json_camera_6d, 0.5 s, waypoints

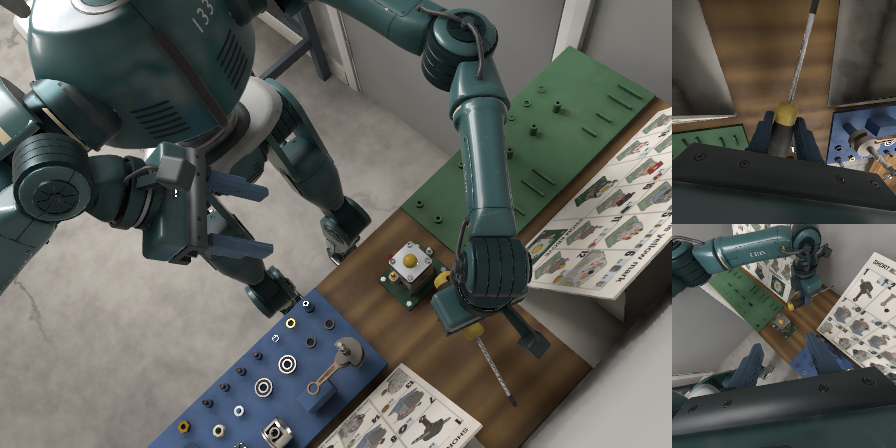R -87 -4 610, 77 18 61, 13 90 -42, 60. L 186 134 781, 7 42 91, -91 40 -11, 29. Base. Camera 888, -20 -40 -89
{"right": {"position": [-0.087, -0.004, 0.610], "rotation": [0.627, -0.403, -0.667, 0.127, 0.898, -0.422], "gripper": 0.060}, "left": {"position": [0.186, 0.134, 0.781], "rotation": [0.409, 0.816, -0.409, -0.910, 0.400, -0.113], "gripper": 0.029}, "base": [0.000, 0.000, 0.000]}

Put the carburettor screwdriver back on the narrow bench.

{"right": {"position": [-0.087, -0.004, 0.610], "rotation": [0.626, -0.403, -0.667, 0.128, 0.898, -0.422], "gripper": 0.060}, "left": {"position": [0.206, 0.161, 0.829], "rotation": [0.190, 0.879, -0.438, -0.962, 0.257, 0.097], "gripper": 0.000}, "base": [0.000, 0.000, 0.000]}
